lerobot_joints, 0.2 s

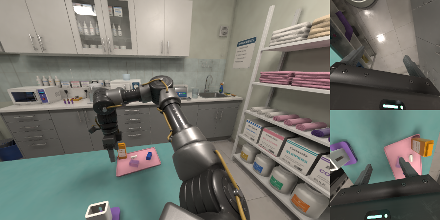R joints 129 43 -127 101 -77 26 -77, 513 -376 162, -1 1 -100, 62 -79 -1, 76. L joints -20 139 23 106 -68 41 134, 445 442 263, 0 0 -100, 0 100 0, 110. Torso joints 620. Base. Head -64 20. Camera 91 -84 557, 41 -85 -34, -90 -44 0
{"right_j1.pos": 128.9, "right_j2.pos": 43.4, "right_j3.pos": -126.7, "right_j4.pos": 100.9, "right_j5.pos": -77.1, "right_j6.pos": 25.8, "right_j7.pos": -76.8, "right_grip.pos": 69, "left_j1.pos": -20.0, "left_j2.pos": 139.4, "left_j3.pos": 23.1, "left_j4.pos": 106.4, "left_j5.pos": -68.4, "left_j6.pos": 41.4, "left_j7.pos": 133.8, "left_grip.pos": 100, "t1.pos": 620.2, "forward.pos": 0.0, "left.pos": 0.0, "turn_left.pos": 0.0, "pan.pos": -64.2, "tilt.pos": 20.0}

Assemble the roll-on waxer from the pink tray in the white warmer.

{"right_j1.pos": 129.1, "right_j2.pos": 42.9, "right_j3.pos": -130.4, "right_j4.pos": 94.1, "right_j5.pos": -76.7, "right_j6.pos": 26.8, "right_j7.pos": -83.9, "right_grip.pos": 69, "left_j1.pos": -20.0, "left_j2.pos": 139.4, "left_j3.pos": 23.1, "left_j4.pos": 106.4, "left_j5.pos": -68.4, "left_j6.pos": 41.5, "left_j7.pos": 133.7, "left_grip.pos": 100, "t1.pos": 619.9, "forward.pos": 0.0, "left.pos": 0.0, "turn_left.pos": 0.0, "pan.pos": -64.0, "tilt.pos": 20.0}
